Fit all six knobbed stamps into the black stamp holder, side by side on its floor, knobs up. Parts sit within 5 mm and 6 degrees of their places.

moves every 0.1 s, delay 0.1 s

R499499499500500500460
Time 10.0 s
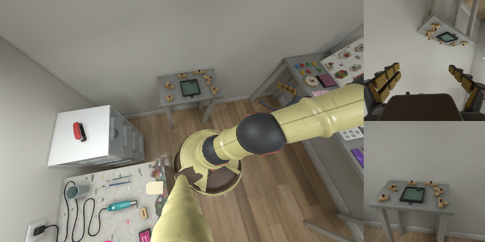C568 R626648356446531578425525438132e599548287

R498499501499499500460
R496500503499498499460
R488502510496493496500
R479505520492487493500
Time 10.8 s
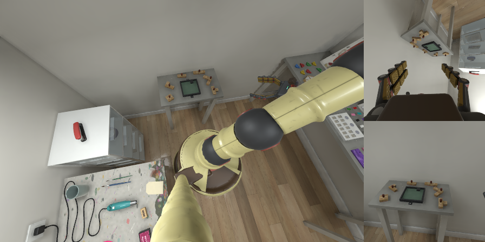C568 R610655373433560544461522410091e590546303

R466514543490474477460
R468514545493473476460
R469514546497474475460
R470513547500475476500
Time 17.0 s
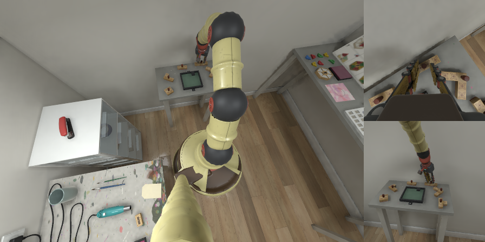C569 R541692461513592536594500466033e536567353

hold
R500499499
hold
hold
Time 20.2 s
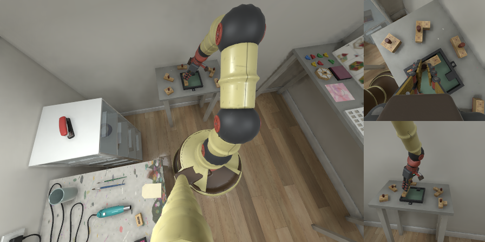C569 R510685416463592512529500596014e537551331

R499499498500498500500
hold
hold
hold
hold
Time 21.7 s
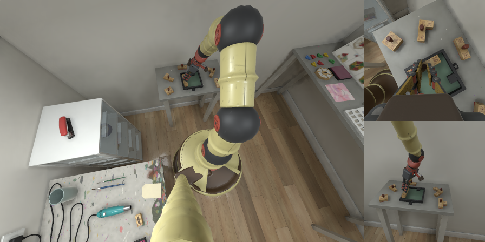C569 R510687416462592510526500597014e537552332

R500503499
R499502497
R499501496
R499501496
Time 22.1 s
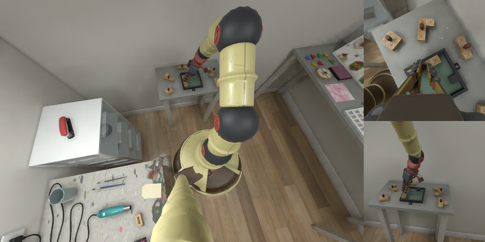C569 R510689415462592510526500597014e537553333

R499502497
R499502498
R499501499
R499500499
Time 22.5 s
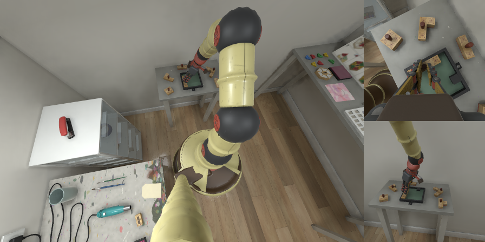C569 R510690415462592510526500597014e536553333

hold
hold
R500498499500500500500
hold
hold
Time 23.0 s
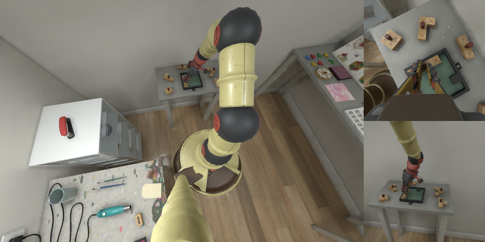C569 R510690415463592511526499597014e537553333

hold
R500499499500500500514
R500499499500500500508
hold
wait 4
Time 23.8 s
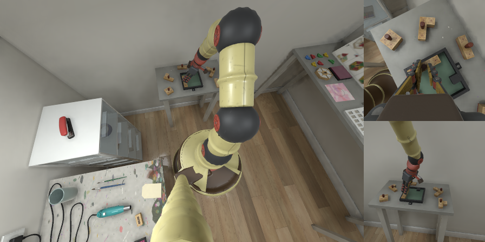C569 R510690415463592511526499597022e537553333

hold
R500497499
R499492498
R501486499
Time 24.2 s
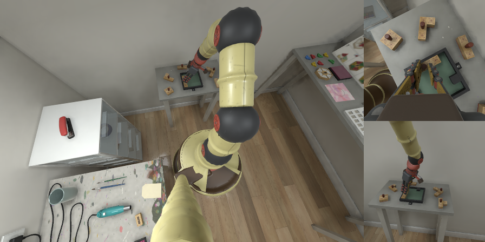C569 R510690415463592510526500597022e537553332

R505479501
R513479506500500500511
R528486514
R542495521
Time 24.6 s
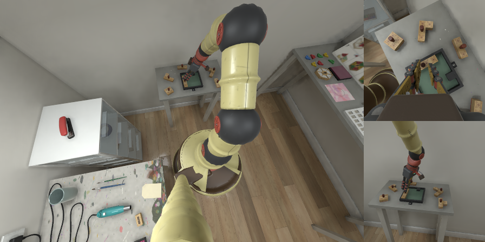C569 R514682417463592511526499597022e540551331

R551499525
R555499526499500499500
R556498526
R555499526
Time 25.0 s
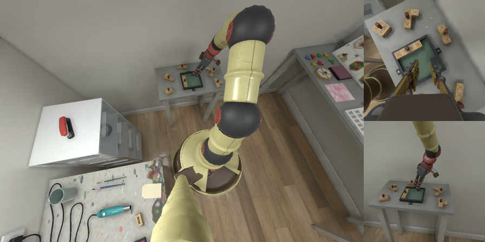C569 R536682428463592509526501597033e549556339

R555499527
R554499526
R550500524500500498500
R541503520
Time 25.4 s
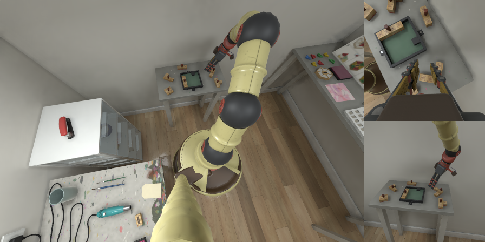C569 R556682439463592509526501597033e558563346

R525510512
R512515505501501499500
R503517501
R500515499
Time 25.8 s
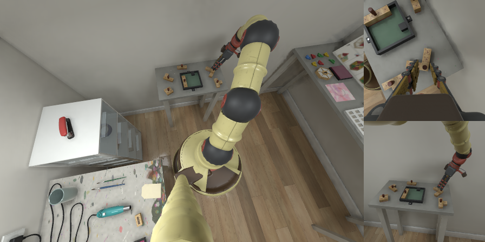C569 R569688445464593509526501597033e564572352

R499510498
R500503498
R500499499
hold
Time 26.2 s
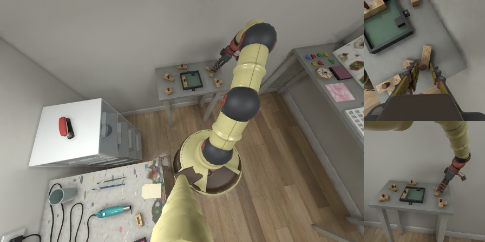C569 R569692445464593509526501597033e565573353

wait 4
R499498498
hold
hold
R499498499500500500467
hold
hold
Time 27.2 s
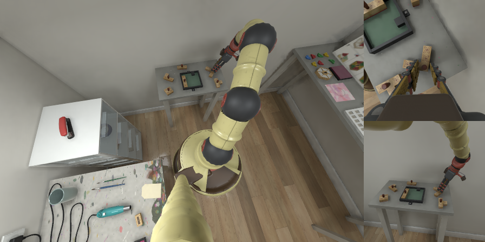C569 R569692445464593509526501597033e564573353

hold
hold
hold
hold
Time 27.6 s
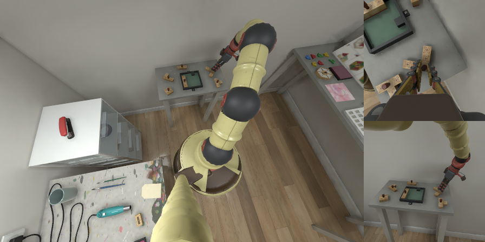C569 R569692445464593509526501597015e564573353

hold
R500497499
R500493498
R499487498
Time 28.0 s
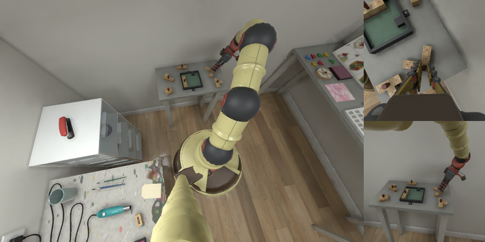C569 R569691445464593509526501597014e564573352

R495477496500506500500
R490467492500513500500
R483467486500521500500
R478474481500528500500
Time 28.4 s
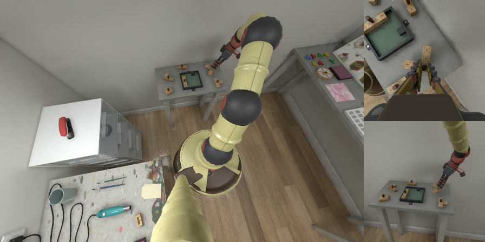C569 R565680442467593516544500590014e560562344

R474486479499533500500
R474493480499534500500
R473498480499534500500
R474498480500534500500
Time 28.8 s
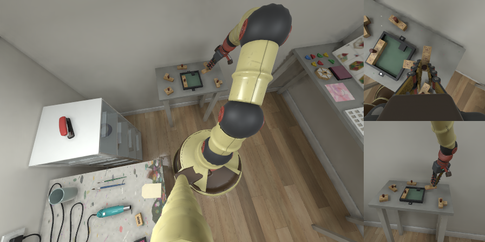C569 R554677433479593530582500557014e551550331

R475498481500532500500
R477497483500529500500
R479497484500527501500
R481498485500525501500
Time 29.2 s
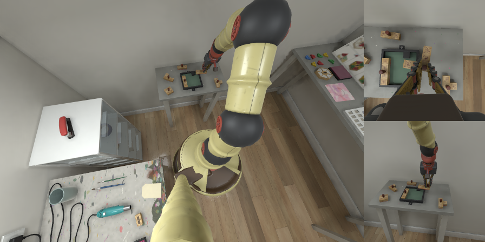C569 R544677425494593537599500516014e542544323

R482498486499523500500
R481498487499523500500
R481498486499525500500
R481499485500526500500
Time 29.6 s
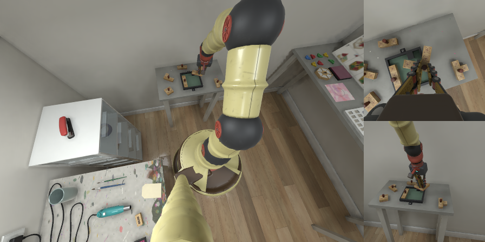C569 R536677420505593536599500485014e537542321

R479498485501528500500
R477498483500532501500
R475499482500534501500
R474499482500535500500
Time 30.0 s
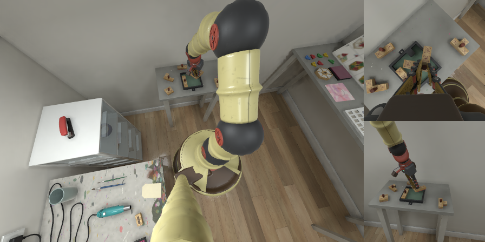C569 R524677412522593529579500439014e528544318

R475504482500534500500
R478511484500531500500
R483515487500525501500
R489512491500516501500
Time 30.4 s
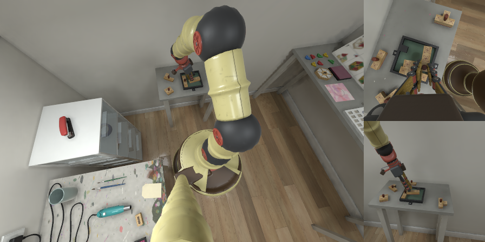C569 R514681406534593516544500410014e521548322

R496507495500508501500
R500502498
R501499499
hold
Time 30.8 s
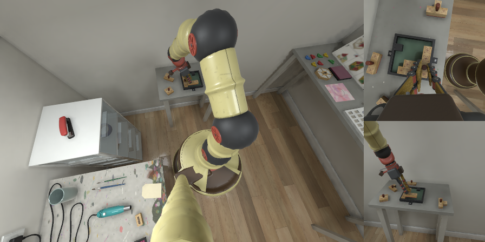C569 R512683405534593514538500407014e520550324

hold
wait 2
R502499500
hold
hold
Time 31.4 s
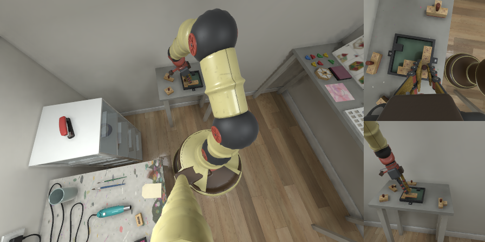C569 R513683405534593514538500408014e520550324

hold
R501500499
R502502499501499499500
R502503500
R501503499
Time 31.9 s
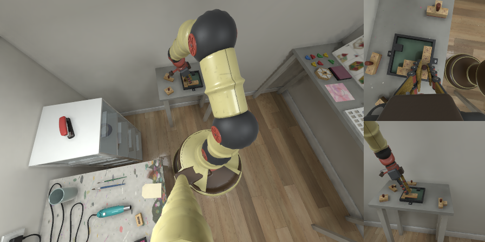C569 R513685405535593515539500408014e519550324

R501504499
R501504499
R501503500
R501503499
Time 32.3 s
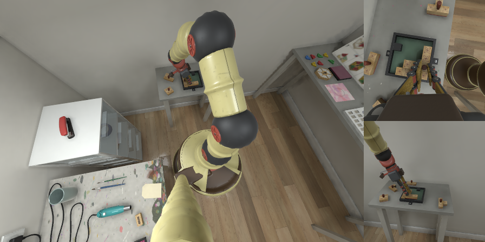C569 R513687405535593515539500408014e519551325

R501503499
R500502498
R499502498
R499502498
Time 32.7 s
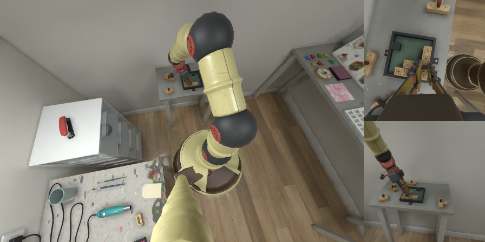C569 R513689405535593515539500408014e519552326

R500501498
R500501498
R500502498
hold
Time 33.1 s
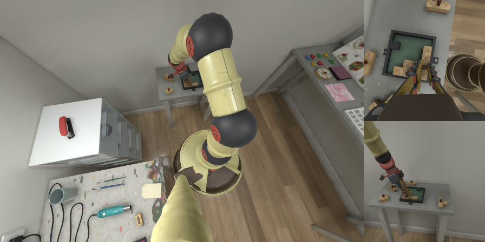C569 R513690405535593515539501408014e518553326

hold
R501498499
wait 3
R500499499500500500515
R500499499500500500508
hold
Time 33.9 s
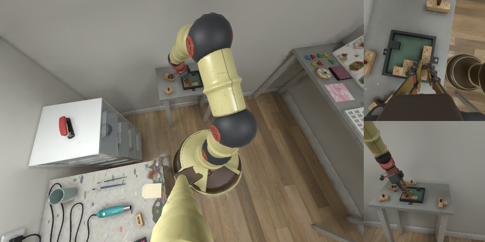C569 R513690405535593515539500408014e518553326

hold
hold
hold
R501497500
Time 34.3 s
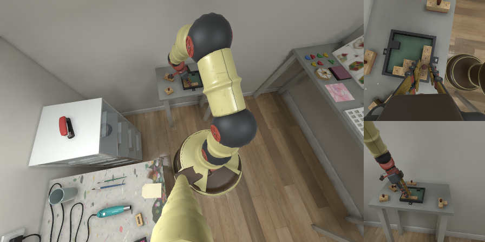C569 R512690405535593515539500408022e518553326

R501492500
R501485501
R500479504500499500500
R498479512500497500510
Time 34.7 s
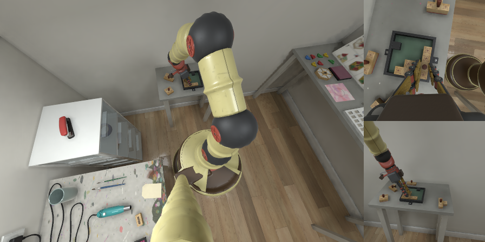C569 R512686405535593515539501408023e519551324

R493487527500495500500
R489496541500492500500
R486499550500490500500
R485499553500489500500
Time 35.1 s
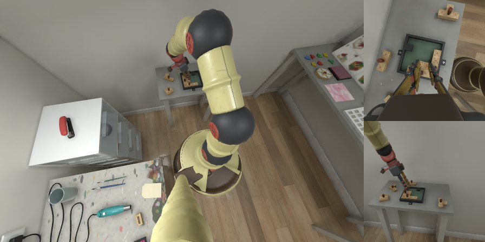C569 R508682419533593518548500412023e517555333

R486498554501489500500
R487498553501489500500
R487500549501490500500
R488504542501491500500
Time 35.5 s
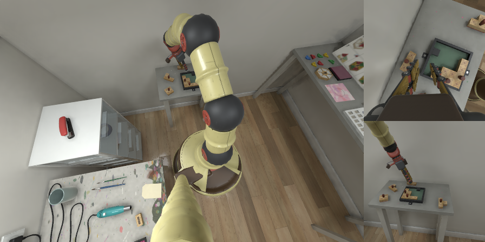C569 R503682439531593522559499420033e514562342

R493510527502494500500
R497514513502497500500
R499515503
R500513500
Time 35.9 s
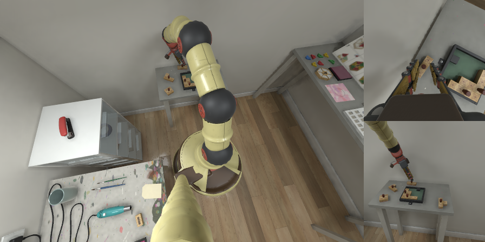C569 R499687451529592525566499425033e512572351

R500510499
R501505499
hold
hold
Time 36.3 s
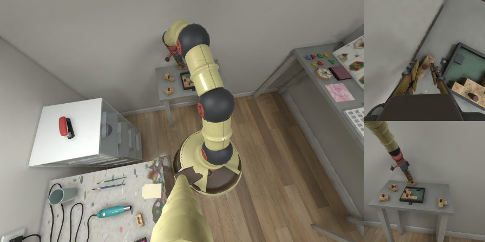C569 R499692452529592525566500425033e511573351

hold
hold
R500499499500500500467
hold
hold
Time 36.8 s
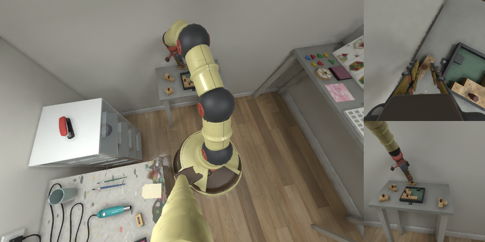C569 R499692452529592525566500425033e511573351

hold
hold
hold
hold
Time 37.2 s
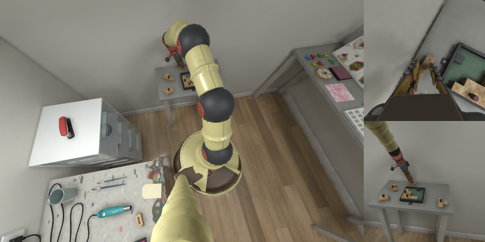C569 R499692452529592525566500425021e511573351

hold
hold
hold
R501496499
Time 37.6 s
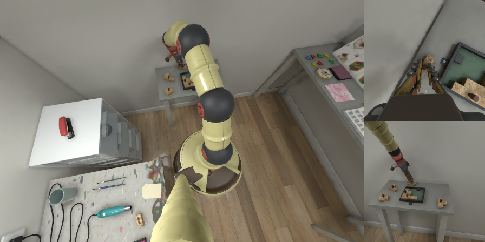C569 R499692452529592525566500425014e511573351

R502491499
R503485498500497500500
R507479494500490500500
R512478490500483500500
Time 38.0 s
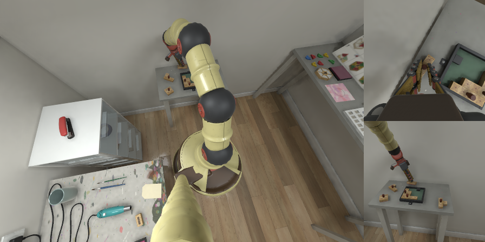C569 R500688451528592526569500428014e513569348

R519485486500475501500
R523494483499469500500
R524499482499466500500
R523499483500467500500
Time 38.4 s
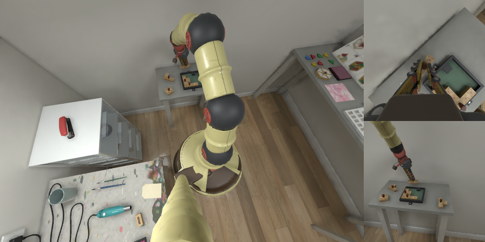C569 R507683446518592534589500455014e520560342

R522499485500470500500
R519499486500472500500
R518498487500473500500
R517498487500474500500
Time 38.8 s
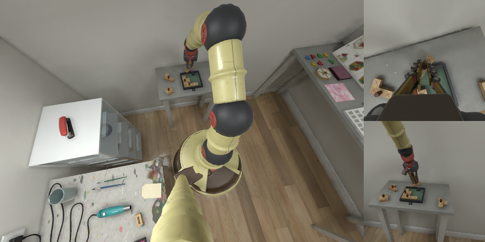C569 R518683439498592539600500504014e531552335

R517497487499475500500
R517498487499474499500
R518499486500472500500
R519499485500470500500
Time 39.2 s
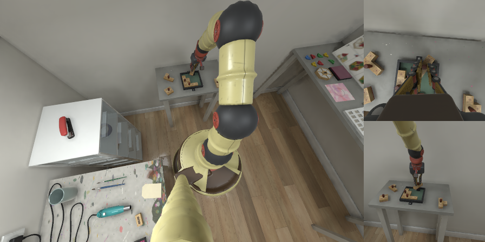C569 R526683434484592535591500542014e539551333

R519498485500470500500
R516498488501475500500
R510499492500484500500
R504499495500492499500
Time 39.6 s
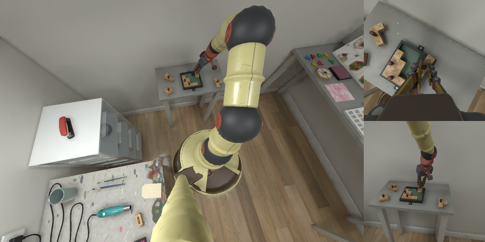C569 R534683430471592527568500573014e545553332

hold
hold
hold
hold
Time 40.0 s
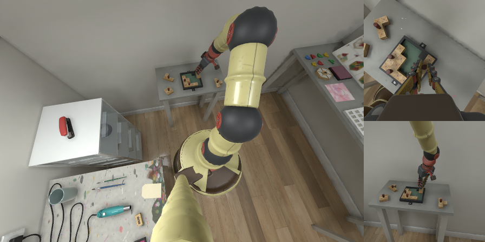C569 R535683429471592525565499576014e545553332

hold
hold
R499498498
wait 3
R499499499
R499501499
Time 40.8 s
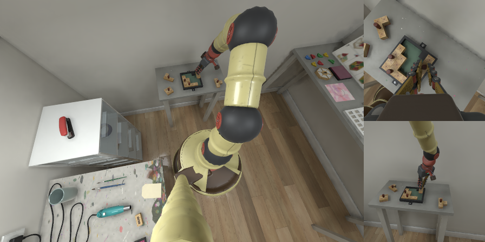C569 R534683429471592525565499576014e545553332

R500503499
R500504499501499501500
R500503499
R500503498
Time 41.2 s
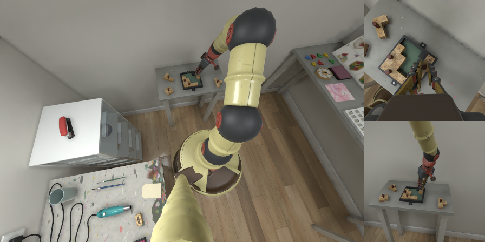C569 R534685429470592525564500576014e545554333

R499503498
R499503498
R499503499
R500502500
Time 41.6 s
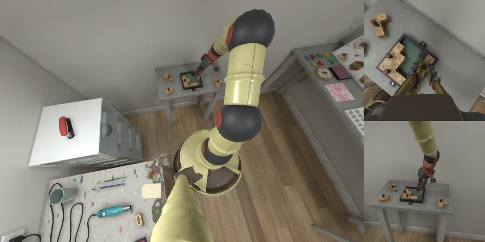C569 R534688429470592526564499577014e545555334

R500501501
R500501501
R499501500
R500502500
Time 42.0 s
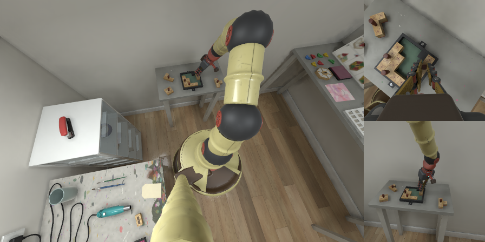C569 R534689430470592526564500577014e545556335

R500501500
hold
hold
R500498499
hold
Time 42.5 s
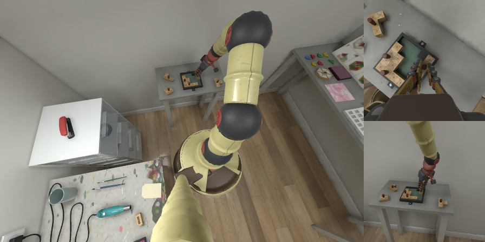C569 R534690430470592525564500577014e546557336

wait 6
R500498499500500500514
R500498499500500500508
hold
hold
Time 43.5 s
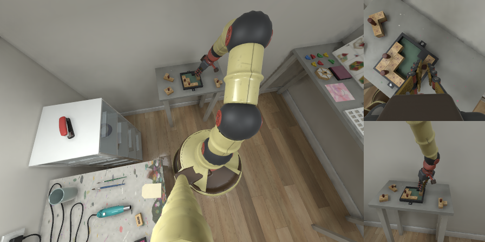C569 R535690430470592525564500577014e546556336

hold
hold
R499498498
R499493498
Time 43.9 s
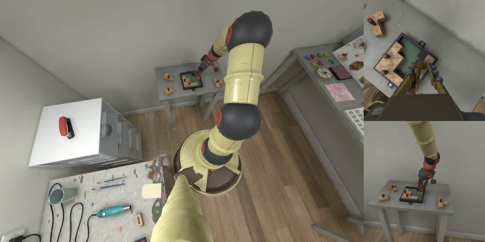C569 R535690430470592525564500577022e546556335

R502487498500499499500
R510481495498495497500
R520479491497490495510
R531485487495484493500
